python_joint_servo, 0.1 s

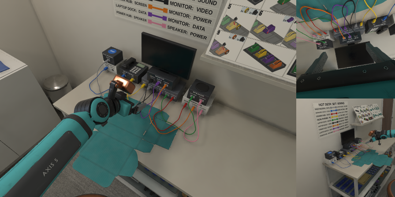R joints -22 -26 126 -31 25 36, 555 145 1030, 85 11 -51, -13 99 -1, 110. Camera 226 -213 1555, 53 43 -73, 66 -76 3
arm.servo_j([-0.379, -0.458, 2.201, -0.546, 0.432, 0.629])
arm.gripper.move(0.110)

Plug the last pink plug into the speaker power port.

arm.servo_j([-0.590, -0.523, 2.216, -0.796, 0.573, 0.933])
